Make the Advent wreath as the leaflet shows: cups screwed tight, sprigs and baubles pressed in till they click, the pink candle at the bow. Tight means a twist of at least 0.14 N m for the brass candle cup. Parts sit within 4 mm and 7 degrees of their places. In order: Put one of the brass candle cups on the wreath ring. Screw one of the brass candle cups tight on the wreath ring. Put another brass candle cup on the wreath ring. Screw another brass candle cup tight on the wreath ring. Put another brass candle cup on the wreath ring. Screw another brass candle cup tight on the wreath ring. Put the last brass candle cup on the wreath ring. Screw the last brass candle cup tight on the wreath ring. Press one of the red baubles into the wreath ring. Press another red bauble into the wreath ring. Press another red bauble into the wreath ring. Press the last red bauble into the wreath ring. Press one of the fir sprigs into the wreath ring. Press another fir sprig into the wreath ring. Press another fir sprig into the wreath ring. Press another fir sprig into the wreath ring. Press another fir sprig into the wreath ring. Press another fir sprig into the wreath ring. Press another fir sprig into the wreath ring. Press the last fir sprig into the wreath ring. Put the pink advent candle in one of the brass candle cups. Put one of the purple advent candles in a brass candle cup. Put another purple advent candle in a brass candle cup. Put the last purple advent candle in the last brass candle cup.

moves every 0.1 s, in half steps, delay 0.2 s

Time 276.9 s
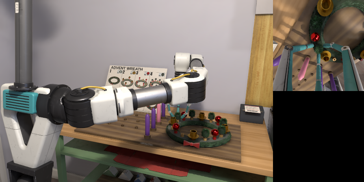C515 R553612548497600501481501402040t500473698i522513699m478513699e547552459

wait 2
R498496499
R498484499t500499500
R498462499499500497500
R490430503499498497500
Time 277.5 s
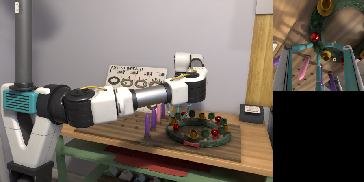C515 R553612548496600501481501402050t500469699i528516699m473516699e547551459

R479398509500492496500
R451390525500484496500
R420400543500476496500
R392430560497472497500
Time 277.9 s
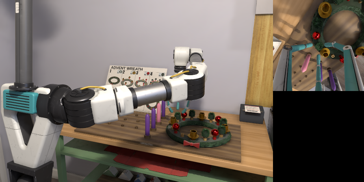C515 R553603548498600501483501402051t500468699i528516699m473516699e546548461

R375456568499468497500
R369480572498468499500
R365496573500466500500e452490582
R367510573500466500500e447494582
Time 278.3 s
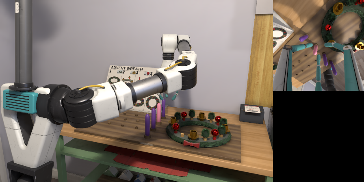C515 R538589558500600500498500400051t500468699i528516699m473516699e540541472

R369516572502464501500
R371520573502464501500
R372526571502466501500
R372530571500468500500
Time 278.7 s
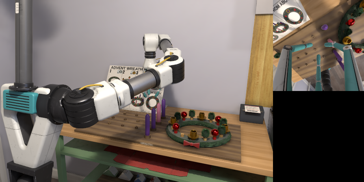C515 R515590571500600500519500402051t500468699i528516699m473516699e532539487

R371532573500470500500
R371532573502476501500
R369534574502482501500
R370534575502488501500
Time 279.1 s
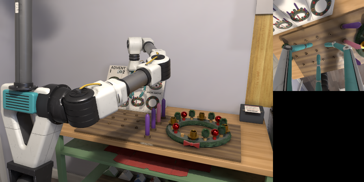C515 R494595584500600499538499407051t500468699i528516699m473516699e519541502

R369536572
R380538566
R394538559
R417534546
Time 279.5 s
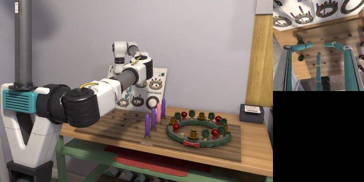C515 R472601598499600499546499411051t500468699i528516699m473516699e501543515

R440532530
R465524516
R484512507
hold
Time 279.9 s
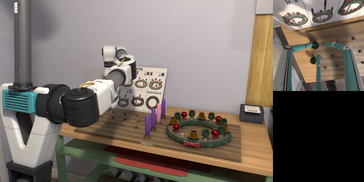C515 R457608607499600499546499411051t500468699i528516699m473516699e485547523

hold
R499502497
R496520498
R494540498
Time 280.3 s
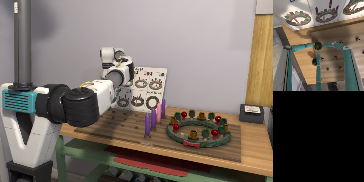C515 R455610608499600500546500411051t500468699i528516699m473516699e483548524

R493546497
R494538498
R497520497
hold
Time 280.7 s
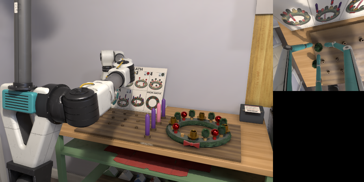C515 R454615608499600500546500411051t500468699i528516699m473516699e484550524

hold
hold
Rt500502500i498499500m502499500
Rt500508500i493496500m504498500
